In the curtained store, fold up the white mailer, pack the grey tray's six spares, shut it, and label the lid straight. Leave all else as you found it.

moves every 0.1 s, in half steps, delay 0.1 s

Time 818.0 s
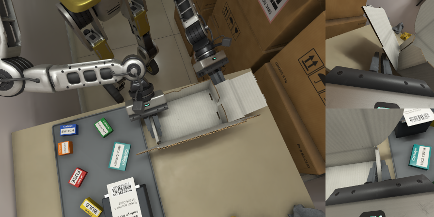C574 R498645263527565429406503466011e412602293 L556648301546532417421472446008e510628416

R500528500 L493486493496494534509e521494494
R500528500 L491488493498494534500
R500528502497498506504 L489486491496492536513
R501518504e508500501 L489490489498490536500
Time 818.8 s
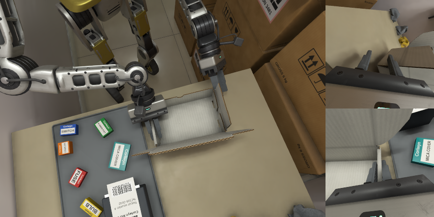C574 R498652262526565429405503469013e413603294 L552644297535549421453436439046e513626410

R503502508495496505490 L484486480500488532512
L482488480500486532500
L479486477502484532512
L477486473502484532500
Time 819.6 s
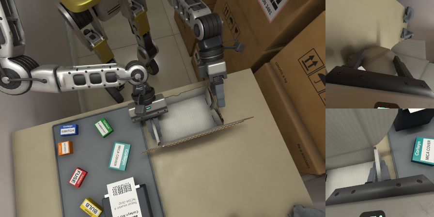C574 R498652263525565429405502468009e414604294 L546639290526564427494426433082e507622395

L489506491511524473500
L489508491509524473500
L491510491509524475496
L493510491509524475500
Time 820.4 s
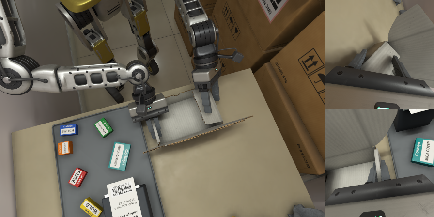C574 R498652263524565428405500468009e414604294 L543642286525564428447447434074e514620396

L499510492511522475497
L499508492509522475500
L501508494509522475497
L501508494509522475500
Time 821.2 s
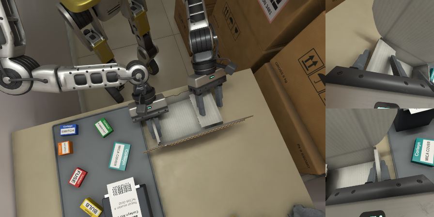C574 R498652263525565428405500468009e414604294 L542645284525564428413482454061e524616395

L502510496509522475484
L509510491506514483500
L516512486503506494480
L522512487
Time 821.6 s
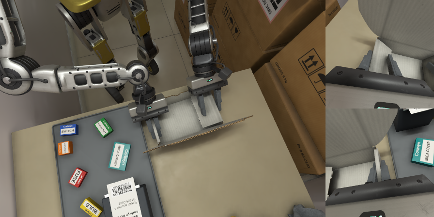C574 R498652263525565428405500468009e414604294 L543647282525564428406500467043e528614394

L518512488500500500497
L515512494503506490500
L508512497506514483500
L506512499509520477500
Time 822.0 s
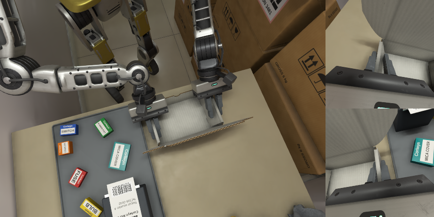C574 R498653263524565428405500468009e414604294 L547649280525564428405503469021e529612392

L506512501509520477500
L504508500506512485500
L504508502503504494490
L506508503502498500490
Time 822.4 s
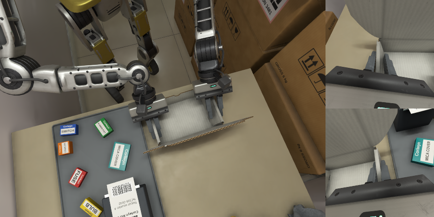C574 R498653263524565428405500468009e414604294 L547650280525564427403517482022e531611392

L508510503500494504490
L504508500497490508493
L504508500496486514493
L502508500496486516494
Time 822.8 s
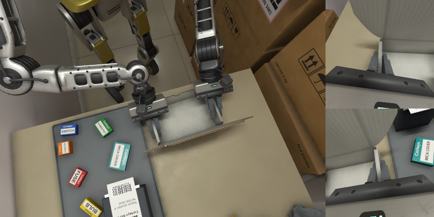C574 R498653263524565428405500468009e414604294 L548651280525564427403513478012e531611392

L502508500496486516495
L502508500496486516495
L502508500496486514500
L502508500497488510500
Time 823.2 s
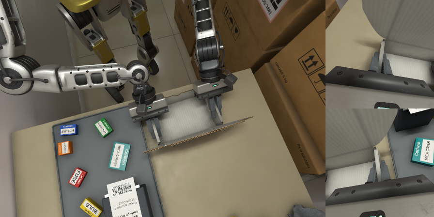C574 R498653263524565428405500468009e414604294 L548651280524564427405501468009e529613392

hold
hold
L502508496502500500515
L503510492502504496500
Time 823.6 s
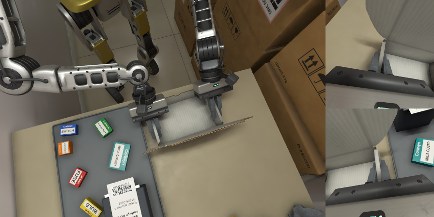C574 R498653263524565428405500468009e414604294 L548651280524564427406498466009e528613392

L503512492500504496486
L500516498500502498489
L502516500503506492500
L504514500506512483500
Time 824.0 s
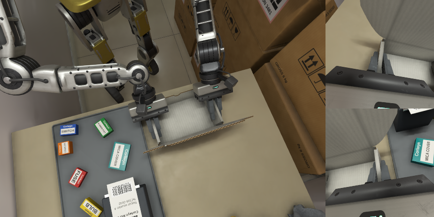C574 R498652263524565428405500468009e414604294 L548652279523564427405500470013e529612391

L504520502507516479500
L504528502504516480500
L504528502504512486500
L504528502501506494500
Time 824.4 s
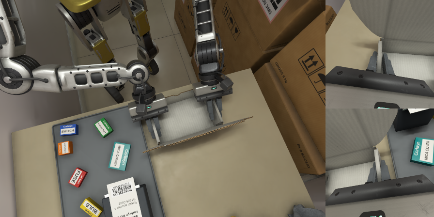C574 R498653264524565428405500469009e415604294 L548653279524565428403513479016e530611390

L504522502497498506500
L504514502494490515500
L504508502492484519500
R502500498498496500505 L504502500492482517493
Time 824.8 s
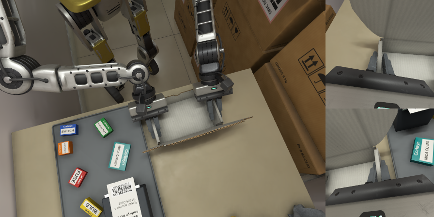C574 R498653263524565428405500468009e414604294 L548653279523565428403509477015e530611390

R500500498495494505500 L504500500493488509500
R498504500492490513500 L504500500496494501495
R500514498492490515500
R498522500494490513500
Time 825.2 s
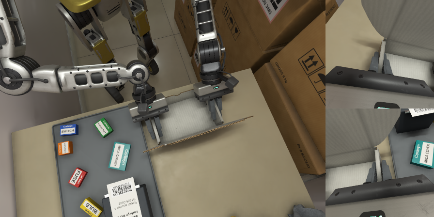C574 R498652263524564427407495464014e415603294 L548652280524566428405500469009e528612391

R498528500495488511500 L500502498496500500497
R496532500495490511500
R494532499497492510500
R494530501498496504506 L499500496496502500521
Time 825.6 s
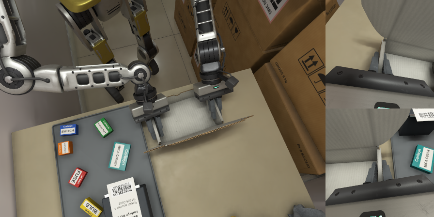C574 R499653263524564427410486459015e416603294 L548653280524566429405500468009e528612390

R494520501499504494500 L498494502
R494508503502510484508 L495488507
R493496505502516480500 L499492508
R493488507500516480500
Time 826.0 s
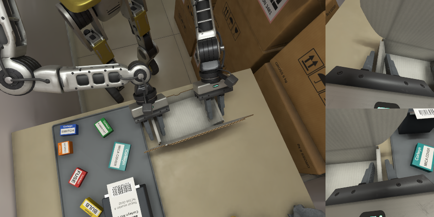C574 R499653263524565428408491461029e415603294 L548651281524565428405500469030e529613392

R497490506498510486500 L502498500
hold
hold
hold
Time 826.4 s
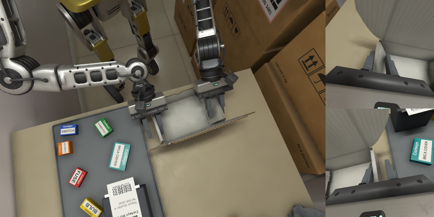C574 R498651264524564427405500468029e414605295 L548651281524565428405500469030e529613393

R500500500
hold
R500498500
L498500500
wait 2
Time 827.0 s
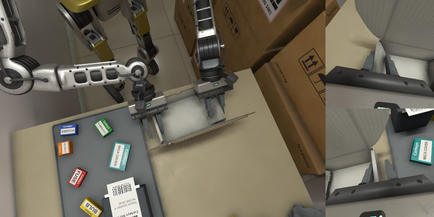C574 R498651264524563427405500468029e414605295 L548651281524565428405500469030e529613393

L500500500
hold
R506500501502500500487
R516502500502498500500e513494496
R518502500502496500479 L502500500501504494495
L506502503504510484500
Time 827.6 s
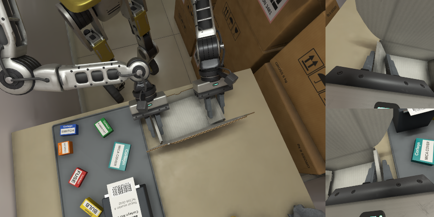C574 R499651264525564427405500468016e415604294 L547650281524565427405500469030e529613393

L505502505507514479490
L505504505509516477500
L502502502506514481500
L502502502
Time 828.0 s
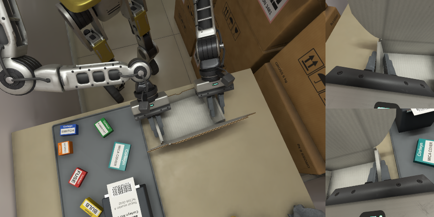C574 R500651264526564428406500466009e416604294 L549651282526564428404514478021e531612393

L502502502500500500490
L504504502500496504490
L500506502497494510493
L500504502496490514493e498502500
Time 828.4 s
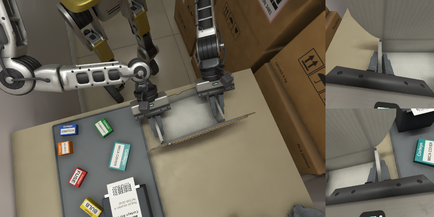C574 R500651264526564428406500466009e416604294 L550651282527564428404517479013e531612394

L500506502496486516494
L500506502496486516494
L500506502494488515495
L500504502494488515495
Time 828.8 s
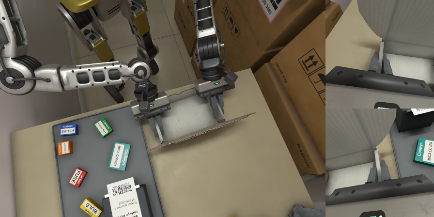C574 R500651265526564428406500466009e416604294 L550651282527564428405505469009e530613394

L500504502497490512500
L498504502499492508500
hold
hold
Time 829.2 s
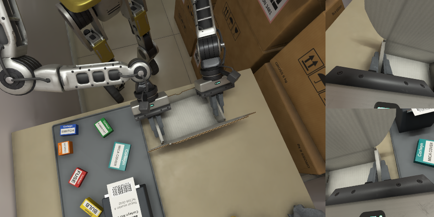C574 R501651264526564428406500466009e416604294 L550651282527564428407498464008e529614394

R500502502502502500504 L500504500502500500515
L502506500502502496500
R500500500500502502496 L504510500502502496490
L502516500500500500500
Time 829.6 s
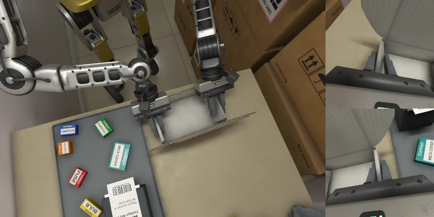C574 R501651265526565428406500466013e416604294 L550652282527564428406500465024e529613394

R499500496500500500500 L502520500
L500526502
L500526502
hold
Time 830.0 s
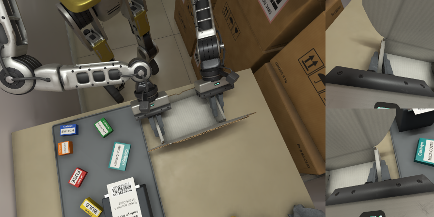C574 R501651265526565428406500466009e416604294 L550652282527563427406500466011e528613394

hold
L500508502
L500494502502500498505
L498492500503508490500
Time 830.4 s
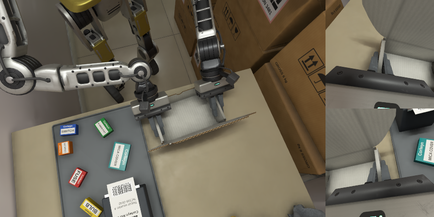C574 R501651265526565428406500466010e416604294 L550652282526565429406500465011e529613393

L496492498502516480506
L498496498505520476500
L500496498507520477500
L500498498506512485500
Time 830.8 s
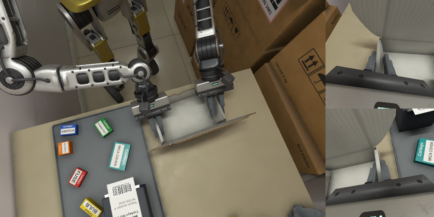C574 R500651264526565428406500466009e416604294 L549651282527564428404514477021e530612394

L500500500502504496490
L502502502500498502490
L504502502497494506493
L502502502495490511493
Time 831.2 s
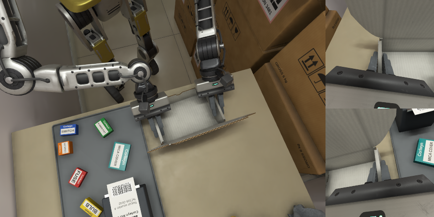C574 R500651264526565428406500466010e416604294 L550651282527564428404517479014e532611394

L502502500494488515493
L500502500494486515494
R500500500 L500502500494484515500
L500502500494486515495
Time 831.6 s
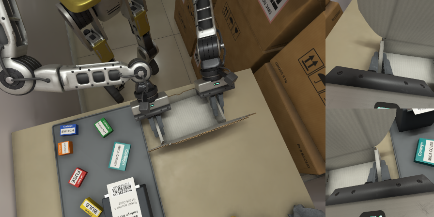C574 R500651265526565428406500466010e416604294 L550651282527564428405505469009e530613394

L500502500494488513495
L500502500497490510500
L500504500500494504506
L500504498500500498500
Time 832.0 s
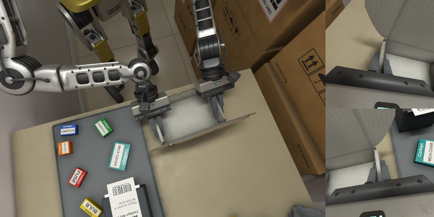C574 R501651264526565428406500466010e416604294 L550651282526564428407497464009e528614394

L500506498503504494500
L502512500503506492500
L502520500503508490500
L502528502505508489500
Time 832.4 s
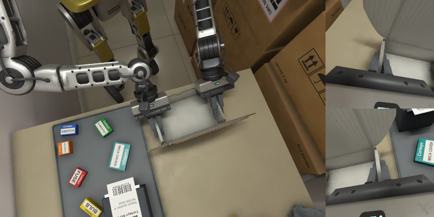C574 R500651265526565428406500466009e416604294 L550651282526564428406501467009e528613394

L502534502507508489500
L502534502507506493500
hold
hold
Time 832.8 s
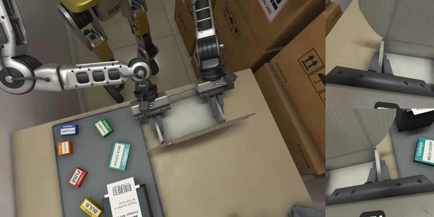C574 R500651265526565428406500466009e416604294 L550652282527562427405506470010e529613394

R502500498
hold
hold
hold
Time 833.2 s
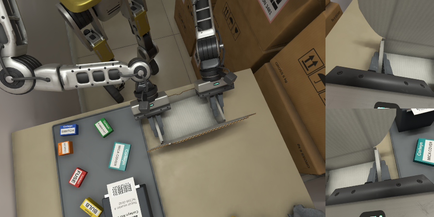C574 R500651265526565428406500466009e416604294 L550652282527563427405506470010e529613394

L502520500506506497506
L502512498507508495514
L502514498507510493503
L502512498503508490500
L502518498503508490500
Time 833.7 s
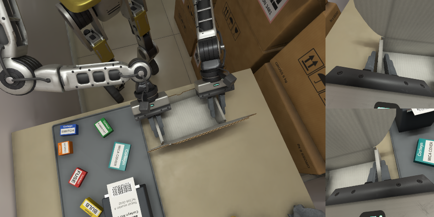C574 R500651264526565428406500466010e416604294 L550652282525564428404509474016e530612393

L500526500503510490500
Le506496501
hold
L502518502497498506500
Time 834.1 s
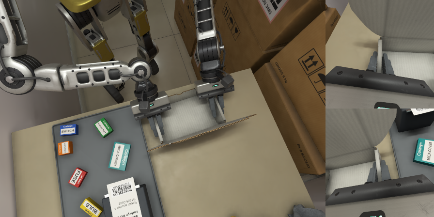C574 R500651265525565428406500467010e416604294 L550653282527564428404515478015e531611393

L502508500495492511504
L502500500494488515500
R500500500500500500520 L500492500492486515512
R499496506 L498486504493490511500
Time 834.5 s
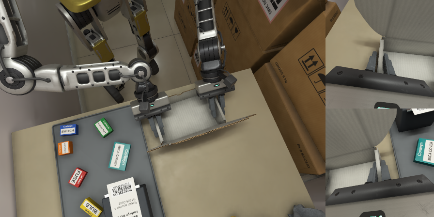C574 R500651264526565428406500466010e416604294 L550653282526565429404508472019e531611393

R497492510500502500500 L497482508493494507500
L499488508496496503500
hold
hold
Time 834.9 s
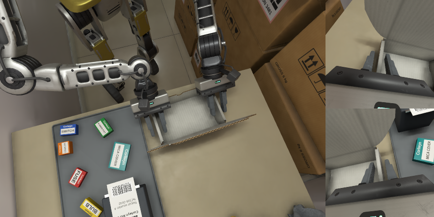C574 R500650266525565428405500467030e416604294 L550650283526564428406500467030e530613395

hold
hold
Re496522518
R502500500e493542537
Re492548549
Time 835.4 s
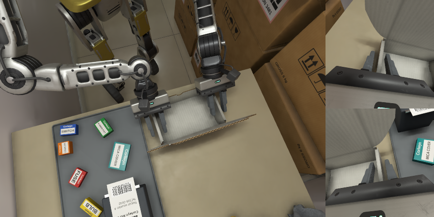C574 R500650265525565428405500467030e415605296 L550650283526564428406500466030e530613395

Re496546552
Re497546556
Re503544561
Re506540563
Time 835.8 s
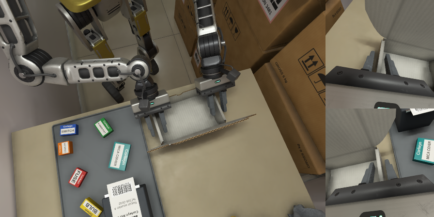C574 R500650266525565428405500467030e414615307 L550650283526564428406500467030e530613395

Re510538566
Re516534568
Re520530571
Re525526574
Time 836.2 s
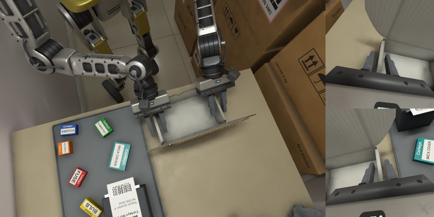C574 R500650266525565428406500467030e417624321 L550650283526564428406500467030e530613395

R498500500e521516557
hold
hold
hold
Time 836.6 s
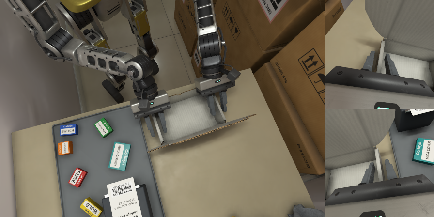C574 R500650266525565428406500467030e420627332 L550650283526564427406500466030e530613395

R493464525 L491464525
R482430548500500500507 L488430551500500500495
R454432543505492505500 L510428566500496500500
R427458519513486508510 L540448569502490500490
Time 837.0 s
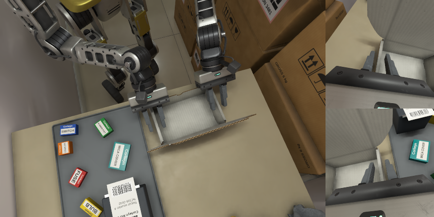C574 R498643270525565428406500467037e419628334 L548642288526564427406500466028e532614400

R405478499519480510500 L562462570502486500500
R396484493521478513509 L572466571500484500493
R392488495523476513500 L576468572500484500500
R390492495523476513510 L568472567500484500500e532486552
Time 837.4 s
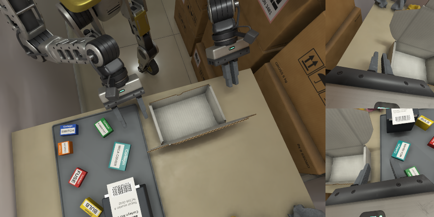C574 R480636272529574440411498455056e404627331 L559633303532564430409500458011e538614412

R388490494523476513500 L541484541500490500500e520490533
R394486495521478511500 L514494514
R434490496513486506500
hold
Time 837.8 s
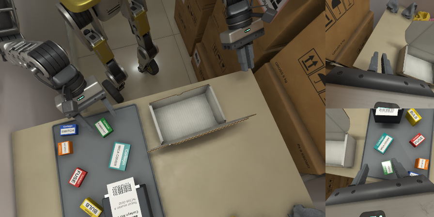C574 R457634271531585458420499440066e385620327 L569629313537564433412500452011e542612419

R498500500502500502500
hold
hold
R500544500
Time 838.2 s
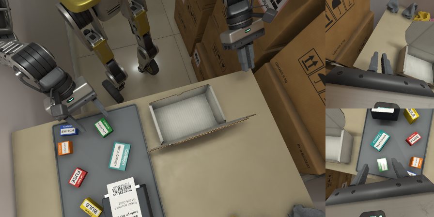C574 R454633271531587461421500438066e382619326 L569629313537564433413500451011e542612419

R500584502
R498602504
R498596504
R498570502
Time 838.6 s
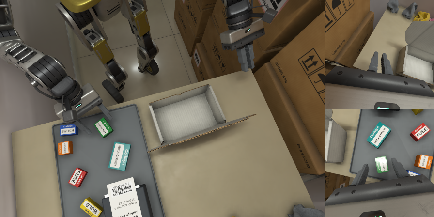C574 R453647271531587461421500438066e380620333 L569629313537564433413500452011e542612419

R498538500500498500500
R498514500
R500504500
hold
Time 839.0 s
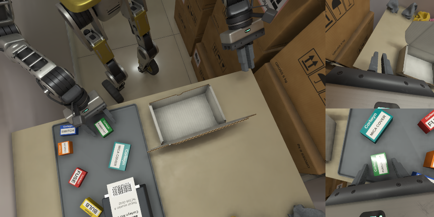C574 R453657271531587461422500438066e380621336 L569629313537564433413500452011e542612419

R500500500500500500466
hold
hold
hold
R500492500
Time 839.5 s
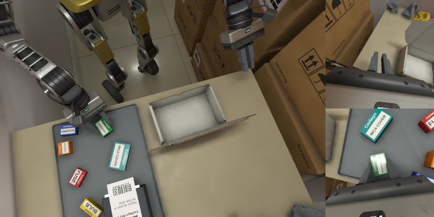C574 R453658271531587461422500438039e380621337 L569629313537564433413500452011e542612419

R502456500
R504416502500500500504
R504398502
R508402501500502500500
